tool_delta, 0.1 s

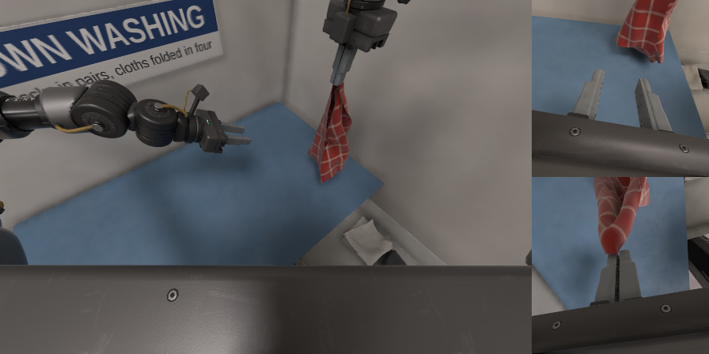R 161 214 402, -1 100 0, 53 0 -84, 2. L -64 355 368, 79 50 36, 42 0 -91, 37. Base. Head 0 57. Camera 1415, 0 84 54, 100 0 0

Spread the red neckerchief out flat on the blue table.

R468478444500500500502 L500500499500501500500 B500500500
